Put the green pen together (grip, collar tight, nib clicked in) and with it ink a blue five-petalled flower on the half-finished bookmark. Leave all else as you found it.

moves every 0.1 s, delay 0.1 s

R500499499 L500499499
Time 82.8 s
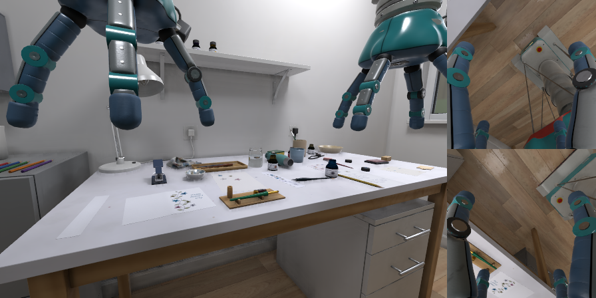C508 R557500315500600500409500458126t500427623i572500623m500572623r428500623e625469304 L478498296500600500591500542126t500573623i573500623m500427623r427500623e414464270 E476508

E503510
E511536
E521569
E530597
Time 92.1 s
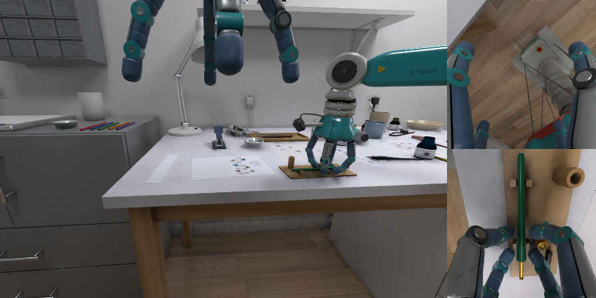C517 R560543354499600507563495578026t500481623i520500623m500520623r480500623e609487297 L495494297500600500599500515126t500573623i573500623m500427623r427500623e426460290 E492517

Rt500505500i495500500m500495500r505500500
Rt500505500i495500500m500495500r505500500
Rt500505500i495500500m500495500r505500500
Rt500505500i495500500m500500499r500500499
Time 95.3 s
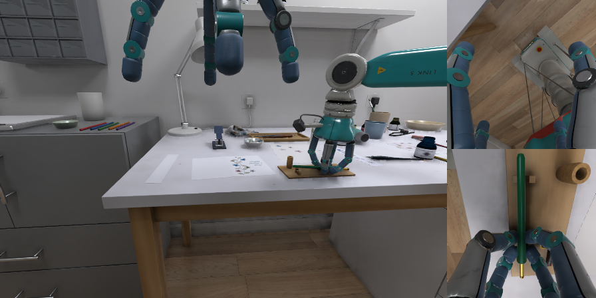C517 R563544353499600507562495578012t500488622i512500623m500514623r487500623e612488296 L498494295500600500599500515126t500573623i573500623m500427623r427500623e429461288 E492517

Rt500509495i485500492r516500491
hold
Rm500485492r516500491
R500500499t500504498i492500495m500492496r510500494
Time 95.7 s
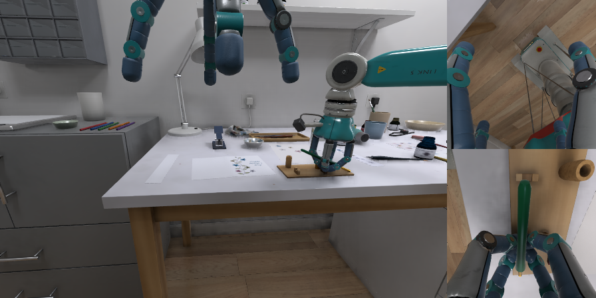C517 R561544355499600507563495578001t500493620i506500620m500507619r493500620e610488298 L496495298500600500599500515126t500573623i573500623m500427623r427500623e427461292 E492517

R500500500t500505498i491500495m500491495r510500494
R500497499t500498504i502500504m500502504r494500503
R500496499
R500495499t500500503i500500503m500500503
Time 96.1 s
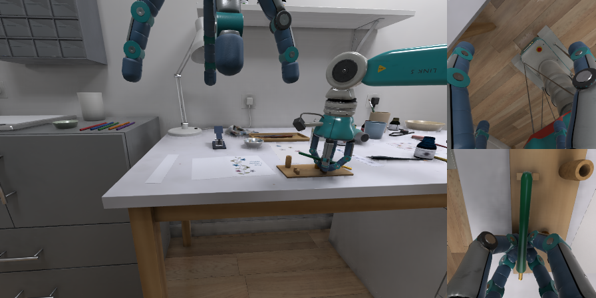C517 R560543354499600507563495578004t500492622i507500622m500509622r491500621e609487297 L495494297500600500599500515126t500573623i573500623m500427623r427500623e426460290 E492517

R499496500t500504500i496500500m500496500
R497497500t500506500i495500500m500494500
R497498500i495500499m500494499
Rt500506497i491500495m500492496r508500497
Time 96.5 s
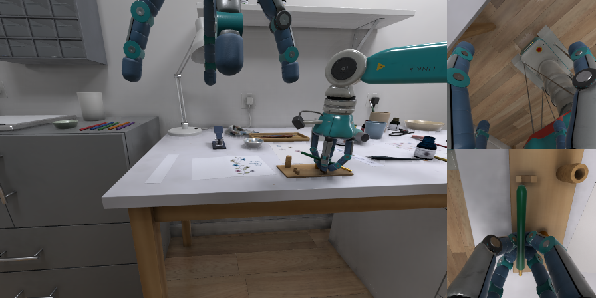C517 R562542353499600507562495578002t500493625i507500625m500508625r487500623e612487296 L498494295500600500599500515126t500573623i573500623m500427623r427500623e429461288 E492517

Rt500511493i483500490m500485491r515500493
Rt500514491i479500486m500480487r519500490
R500497499i479500487
R500495499r514500492
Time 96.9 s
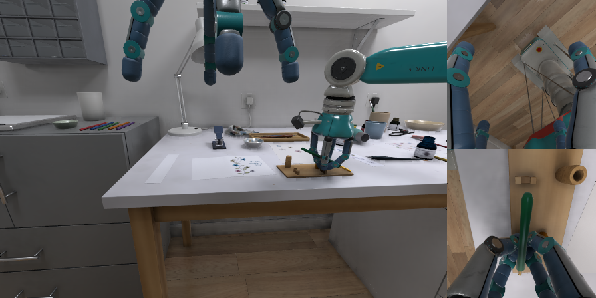C517 R562542353499600507562495578000t500495624i506500624m500506623r493500621e612487296 L498494295500600500599500515126t500573623i573500623m500427623r427500623e429460288 E492517

R500495499
R500496499
R498498500m500482489
R496498501
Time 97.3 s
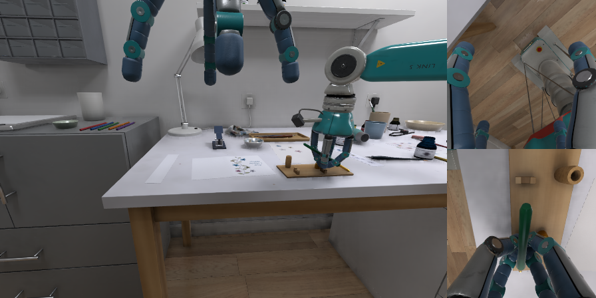C517 R559541354499600507563495578000t500495624i506500624m500506623r493500621e609486297 L495494297500600500599500515126t500573623i573500623m500427623r427500623e426460290 E492517

R495499501t500506496i489500494m500492495r505500498
R495499500t500504498i492500496m500495497r502500500
R495499500t500504497i492500496r502500499
R495498500i492500496
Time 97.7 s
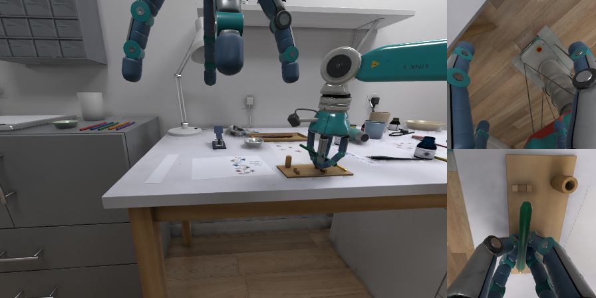C517 R559541353499600507562495578000t500494624i507500625m500507624r492500623e610487297 L498494295500600500599500515126t500573623i573500623m500427623r427500623e429460288 E492517

R497498500i492500496
Rm500494496
hold
Ri493500495
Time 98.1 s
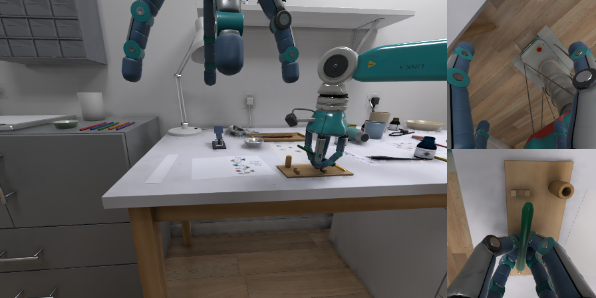C517 R558541354499600507562495578000t500493623i507500625m500507624r492500622e609487298 L498494295500600500599500515126t500573623i573500623m500427623r427500623e429460288 E492517

Ri493500496
Rt500504497
R498498499m500495497
R496499499
R495499498t500502498i496500497m500497498r502500499
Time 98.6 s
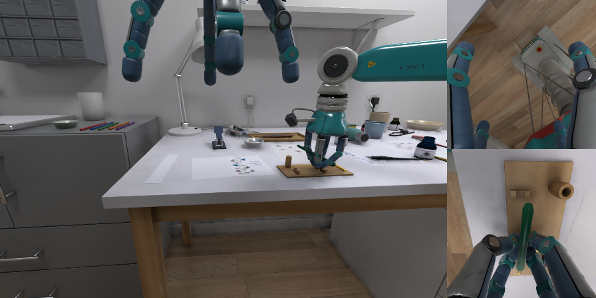C517 R558541354499600507562495578000t500493623i507500624m500507623r492500622e609487298 L498494295500600500599500515126t500573623i573500623m500427623r427500623e429461288 E492517

R495500499t500496499i503500499m500503499r499500500
R497500499t500494500i507500500m500506500r497500501
R499501499t500493500i508500500m500508500r495500501
Rm500506500
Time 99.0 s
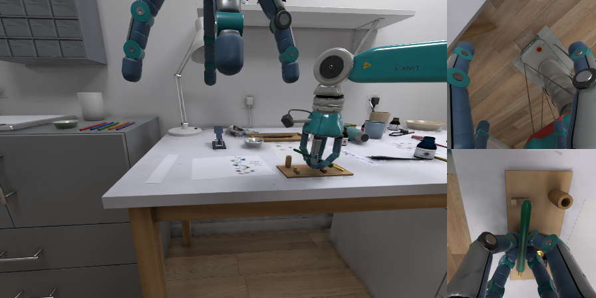C517 R556542354499600507562495578006t500490622i509500623m500509623r491500622e608487299 L498494295500600500599500515126t500573623i573500623m500427623r427500623e429461288 E492517

R500500499t500496500i505500500m500505500r495500500
Rr497500500
Rt500496500i504500500m500504500r495500500
hold
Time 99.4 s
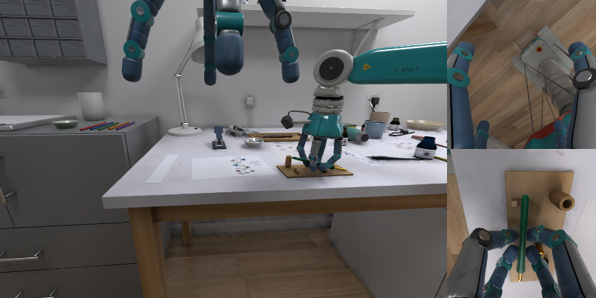C517 R554542355499600507563495578018t500484623i516500624m500516623r486500623e605487299 L495494297500600500599500515126t500573623i573500623m500427623r427500623e426460290 E492517

hold
Rm500501500r499500500
Rt500501500i499500499m500499500
hold
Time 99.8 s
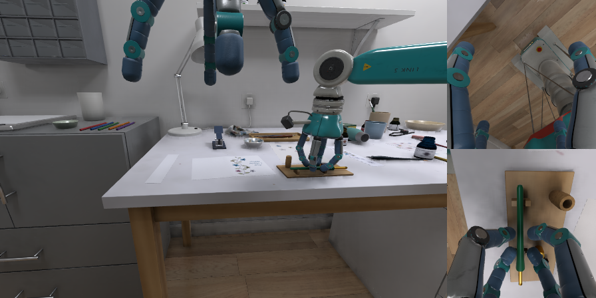C517 R554542355499600507563495578024t500481623i519500624m500518623r482500623e605487299 L495494297500600500599500515126t500573623i573500623m500427623r427500623e426460290 E492517

hold
R505496500t500497500i503500500m500503500r497500500
R510493500
R513495500r497500500
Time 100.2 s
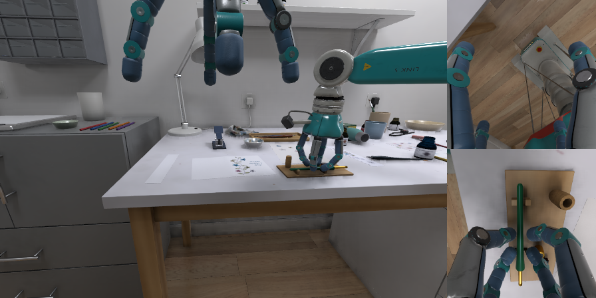C517 R554542355499600507563495578023t500482623i518500623m500518623r482500623e605487299 L495494297500600500599500515126t500573623i573500623m500427623r427500623e426460290 E492517

R513500499
R510505499i501500500
R504507499
R501505500
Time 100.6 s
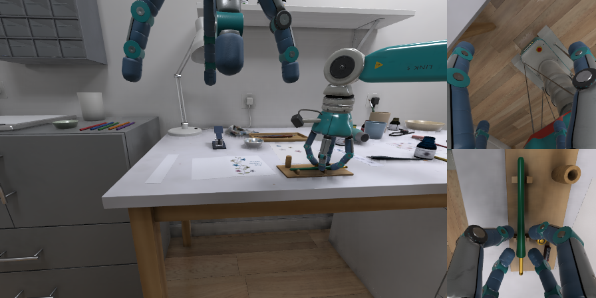C517 R559542355499600507563495578028t500479623i521500623m500521623r479500623e608487297 L495494297500600500599500515126t500573623i573500623m500427623r427500623e426460290 E492517

hold
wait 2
Rt500504500i496500500m500496500r505500500
hold
Ri495500500
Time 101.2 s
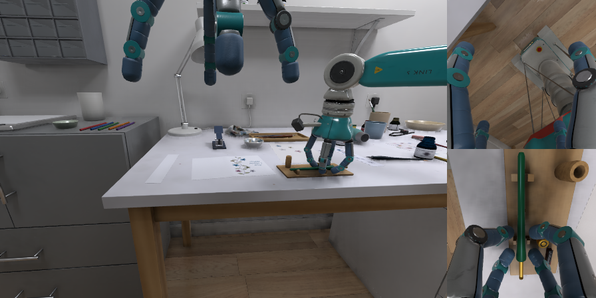C517 R560543355499600507563495578027t500480623i521500623m500520623r480500623e608487297 L495494297500600500599500515126t500573623i573500623m500427623r427500623e426460290 E492517

Rt500504500i495500500m500496500r505500500
Ri495500500m500496500r505500500
Rt500504501i495500500m500496500r505500500
Rt500504501i495500500m500501500r500500499
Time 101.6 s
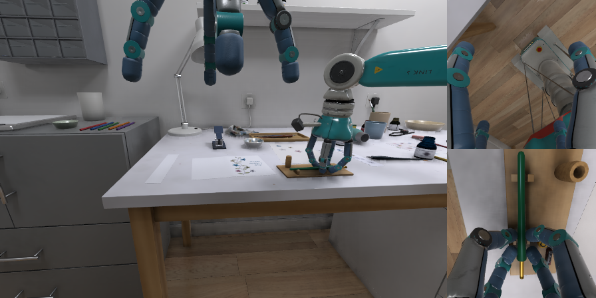C517 R562544354499600507562495578018t500485623i515500623m500516623r484500624e611488297 L498494295500600500599500515126t500573623i573500623m500427623r427500623e429460288 E492517

Rt500500499i498500499m500498499r504500498
Rt500503497i493500496m500492496r509500495
Rt500506496i488500493m500487494r514500494
Rt500508496i486500492m500486493r515500493
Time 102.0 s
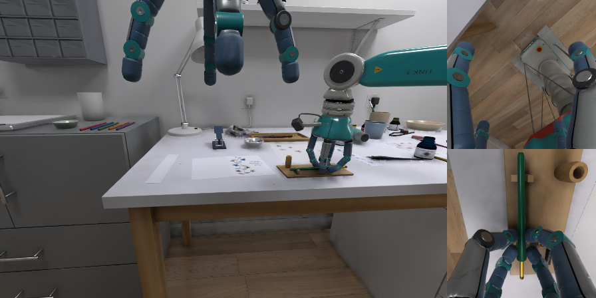C517 R560543355499600507563495578017t500486623i514500623m500516623r485500623e608487297 L495494297500600500599500515126t500573623i573500623m500427623r427500623e426460290 E492517

Ri487500493
Ri488500494
Rm500488494
hold
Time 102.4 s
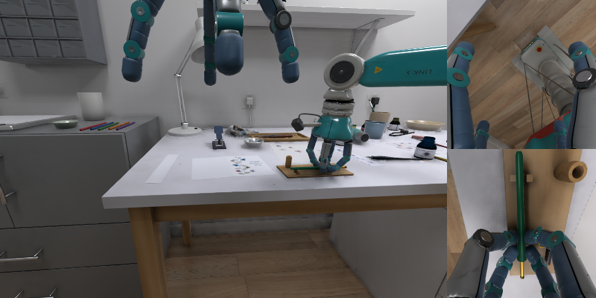C517 R560543355499600507563495578014t500487622i512500622m500514622r487500623e608487297 L495494297500600500599500515126t500573623i573500623m500427623r427500623e426460290 E492517

hold
R500495499
R500492499
R500490499
R500490499
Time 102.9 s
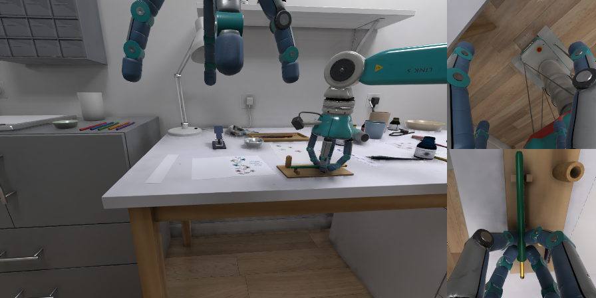C517 R562542354499600507562495578014t500487622i512500622m500514622r487500623e611487297 L498494295500600500599500515126t500573623i573500623m500427623r427500623e429461288 E492517

hold
hold
hold
hold
R500486498500501500500t500508496i487500493m500486493r515500492 L495500499t500496500i496500500m500504500r504500500
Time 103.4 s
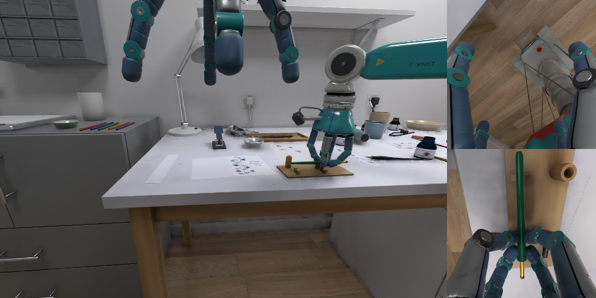C517 R562540354499600507562495578014t500487622i512500622m500514622r487500623e612486297 L498494295500600500599500515126t500573623i573500623m500427623r427500623e429461288 E492517

R497473496500503501500t500509495i485500492m500485492r516500491e501495500 L489501499500501500500t500488500i488500500m500512500r512500500e487496498
R485469492500513504500e499490502 L483502499t500488500i488500500m500512500r512500500e481491497
R472474487499524507500 L480503499500502500500t500490500i489500500m500511500r511500500e476489495
R466478485498530509500 L476505499500503500500t500493500i489500500m500511500r511500500e473491494
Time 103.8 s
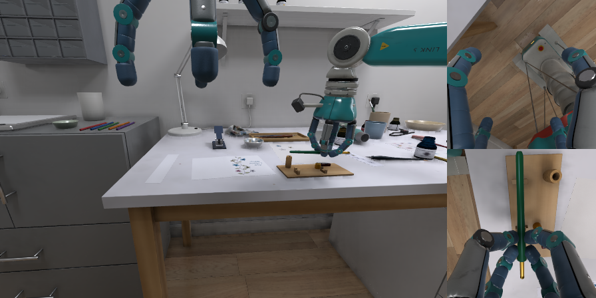C517 R557532353497600507569497572013t500487622i512500622m500514622r487500623e609483298 L491495297500600500599500514112t500563623i563500624m500437624r437500624e422458289 E492517

R466483485497532510500 L472505499500503500500t500495500i489500500m500511500r511500500e472498494
R469486487496532511500 L470506499500504500500t500495500i489500500m500511500r511500500e471505494
R470488487495532511500 L468506499500504500500t500495500i489500500m500511500r511500500
R473488488494532510500 L467505499500505500500t500493500i489500500m500511500r511500500
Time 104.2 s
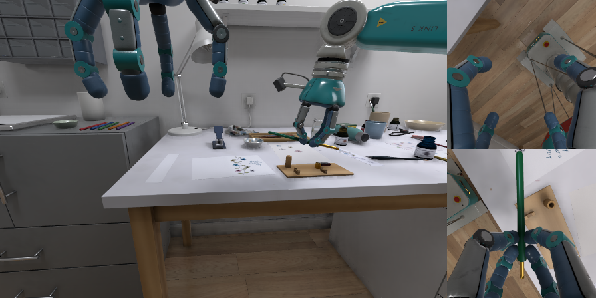C517 R545524346485599506593512534013t500488622i512500622m500514622r487500623e609483299 L483498295500600500600500510092t500555624i551500623m500449623r449500623e412457285 E492517

R474489488492532510500 L467506499500505500500t500492500i488500500m500512500r512500500
R475489489491532511500 L468506499500505501500t500491500i488500500m500512500r512500500
R476489490491531510500 L468506499500505501500t500491500i488500500m500512500r512500500
R476489490490531510500 L468506499500506500500t500490500i487500500m500513500r513500500
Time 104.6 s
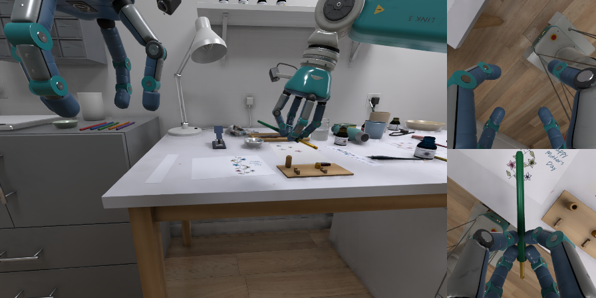C517 R531520343473596505595527486013t500488622i512500622m500514622r487500623e603484301 L465501297500600500600500502071t500546624i538500624m500462624r462500624e396461282 E492517

R476489490489531510500 L468506500500506500500t500488500i488500500m500512500r512500500
R477490489488530510500 L468506500500506500500t500487500i494500500m500506500r506500500
R477490490488530510500 L468506499500506500500t500487499i495500499m500505499r505500499
R477490489486529510500 L467506499500505500500t500497499i495500498m500505498r505500498
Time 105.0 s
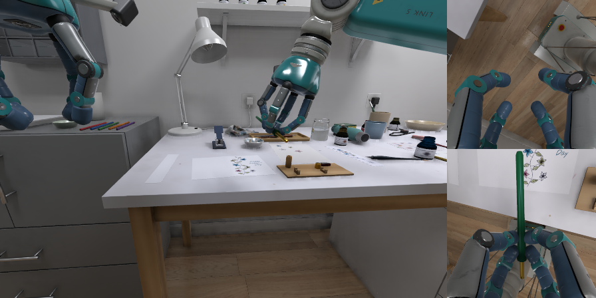C517 R520515339461592505573534441013t500488622i512500622m500514622r487500623e601486302 L451504297500600500600500493044t500533624i525500624m500475624r475500624e384464275 E492517

R477489490485529510500 L468506499500505500500t500495498i489500496m500511496r511500496
R477489490484529509500 L469506499500505501500t500499500i499500500m500501500r501500500
R476490489484528509500 L469506499500505501500t500494499i496500499m500504499r504500499
R475490489483527510500 L470505500500505500500t500491498i492500497m500508497r508500497
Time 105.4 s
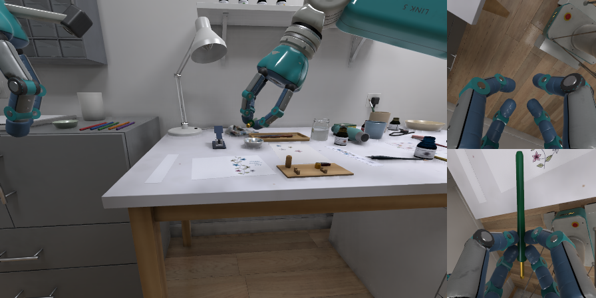C517 R513512333450587504537525410013t500488622i512500622m500514622r487500623e601488302 L440508294500600500599500486030t500526622i518500621m500482621r482500621e376467264 E492517

R475489489482527510500 L472505500500504500500t500501501i502500501m500498501r498500501
R475489489481527509500e487508503 L474505499500504500500t500501501i506500502m500494502r494500502
R474488489480526509500 L476504499500503500500i508500503m500492503r492500503
R473488488479525509500 L478503499500503500500
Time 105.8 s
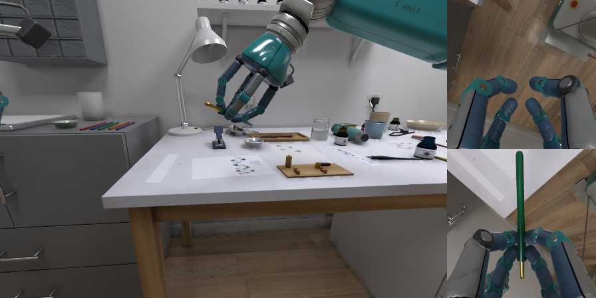C517 R501507329440580503496501400013t500488622i512500622m500514622r487500623e596491303 L428510294500600500598500479028t500523623i518500622m500482622r482500622e369468255 E492517

R472488488479524509500 L480503500
R472488488481521508500 L483503500500502500500
R473488488483518507500 L485502499
R475489489485515506500 L487502499
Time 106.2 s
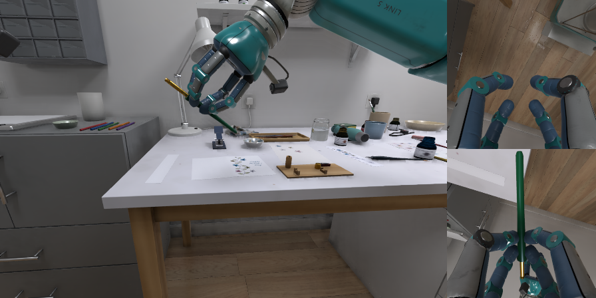C517 R487503327431572503464469412013t500488622i512500622m500514622r487500623e587493307 L416513298500600500597500475032t500523623i522500623m500478623r478500623e362468252 E492517

R478490490487513505500 L489502499501501500500
R482492492490510504500 L491501499
R485493493494506503500 L493500499
R492496496497503502500
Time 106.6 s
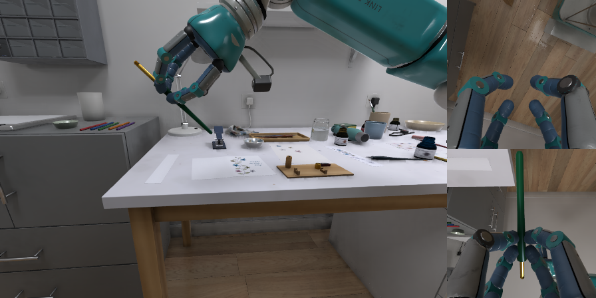C517 R477499323426568503452450428013t500488622i512500622m500514622r487500623e580494309 L411514298500600500596500474032t500523623i522500623m500478623r478500623e360468248 E492517

hold
hold
hold
R500498499
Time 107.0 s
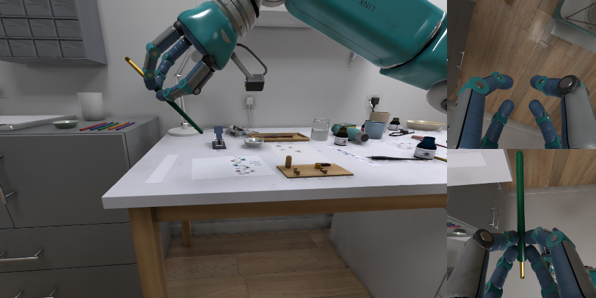C517 R474497318425566503451447431013t500488622i512500622m500514622r487500623e578493305 L410513294500600500596500473032t500523623i522500623m500478623r478500623e358467244 E492517

hold
L500498498
L500497498
hold
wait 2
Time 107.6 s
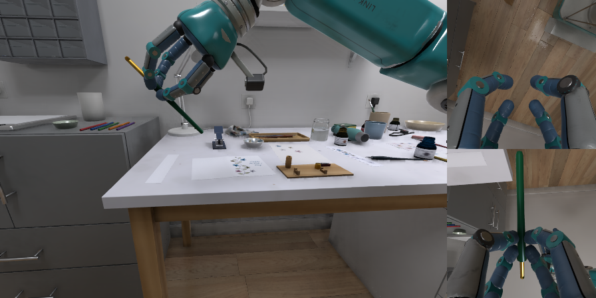C517 R475498322425566503451447431013t500488622i512500622m500514622r487500623e578494309 L410514298500600500596500474032t500523623i522500623m500478623r478500623e359468247 E492517

E493504
E470516
E438533
E405551
R500499499500500499500 E380565
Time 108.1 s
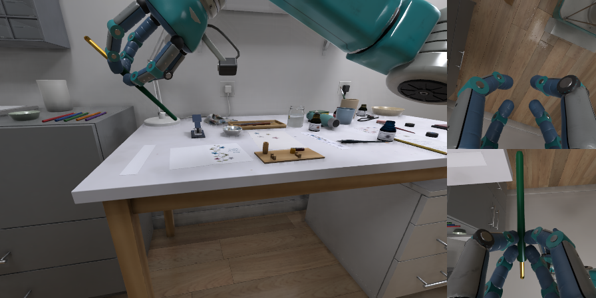C521 R468497316425566494459447426013t500488622i512500622m500514622r487500623e572492314 L406512285500600500599500485032t500523623i522500623m500478623r478500623e361466229 E483522

E368571
E372569
E390559
E422542
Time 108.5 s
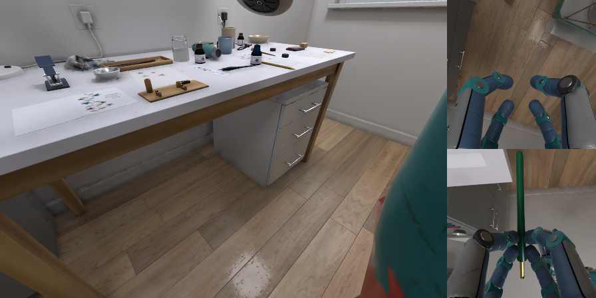C536 R427489293439567458501447415013t500488622i512500622m500514622r487500623e518485343 L390505235500600500593500536032t500523623i522500623m500478623r478500623e379459164 E452539

hold
hold
hold
hold
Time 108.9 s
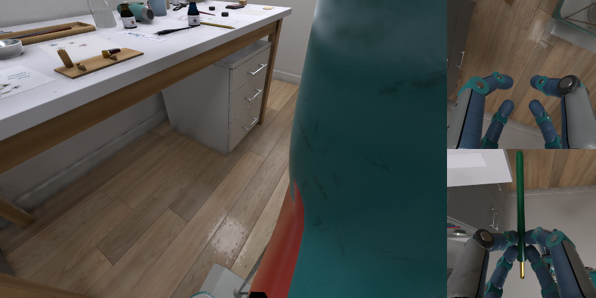C545 R412487270451567444522447418013t500488622i512500622m500514622r487500623e487482341 L390503204500600500581500558032t500523623i522500623m500478623r478500623e397457132 E440545

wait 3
E506498
E525490
E555477
Ri486501492m499485492r516501492 E588462
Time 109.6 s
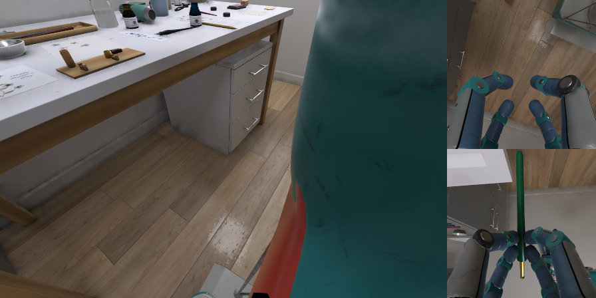C545 R412487270451567444522447418013t500488622i512500622m500514622r487500623e488482341 L390503205500600500582500558032t500523623i522500623m500478623r478500623e397457133 E442544

E618450
E638441
E646438
E642440
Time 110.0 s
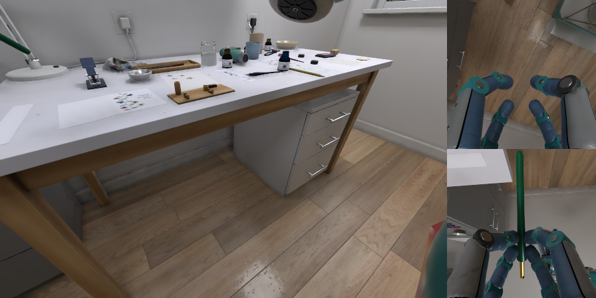C535 R430491296434567466490447416013t500488622i512500622m500514622r487500623e527487335 L386507244500600500597500524032t500523623i522500623m500478623r478500623e366461174 E467534

E626447
Ri486501492m499485492r516501491 E599458
Ri486501492m499485492r516501491 E564473
Ri486501492m499485492r516501491
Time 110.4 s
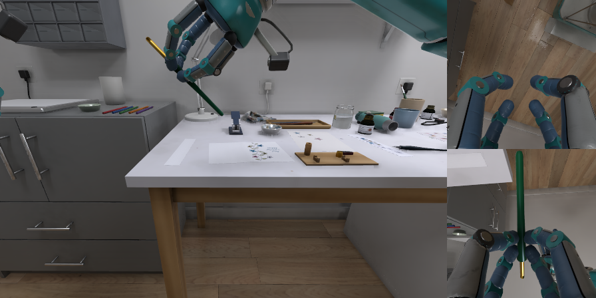C521 R482496323426567509445447435013t500488622i512500622m500514622r487500623e584491301 L416512303500600500594500466032t500523623i522500623m500478623r478500623e361466257 E499520

Ri486501492m499485492r516501491
Ri486501492m499485492r516501491
Ri486501492m499485492r516501491
Ri486501492m499485492r516501491
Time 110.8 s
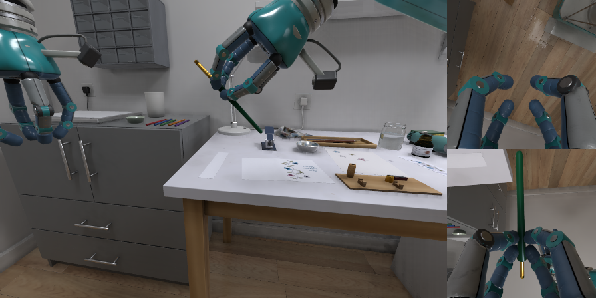C517 R503499324429567521435447445013t500488622i512500622m500514622r487500623e600494286 L434514316500600500587500451032t500523623i522500623m500478623r478500623e372468280 E506517

Ri486501492m499485492r516501491
Ri486501492m499485492r516501491
Ri486501492m499485492r516501491 B500500498
Ri486501492m499485492r516501491 B500500493
Ri486501492m499485492r516501491 B500500485
Ri486501492m499485492r516501491 B500500476
R501498498t500509495i486501492m499485492r516501491 L501498499500501500500 B500499470
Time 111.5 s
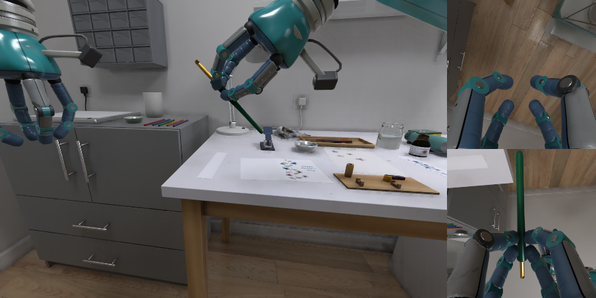C517 R504499324429567521434447446013t500488622i512500622m500514622r487500623e600494285 L435514317500600500587500450032t500523623i522500623m500478623r478500623e373468281 E506517

Ri486501492m499485492r516501491 B500498465
R501499500i486501492m499485492r516501491 B500497459
Ri486501492m499485492r516501491 B500495453
Ri486501492m498485492r516501491 B500494448
